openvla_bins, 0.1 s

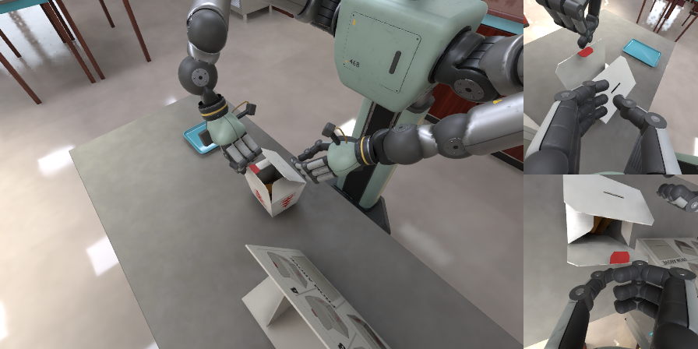R -49 -16 650, 33 78 54, 64 23 -73, 0, tips 0 0 145, 23 11 108, 0 11 108, -23 11 108. L 101 -32 653, -72 10 68, 35 -79 50, 6, tips 0 12 144, 23 -12 146, 0 -12 146, -23 -11 146. Base. Camera 1531, -4 -62 -79

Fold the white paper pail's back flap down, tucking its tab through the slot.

128 129 130 128 128 128 0 128 128 128 128 128 128 128 128 128 128 128 128 126 127 132 128 127 127 9 128 126 128 128 128 128 128 128 128 128 128 128 128 128 128
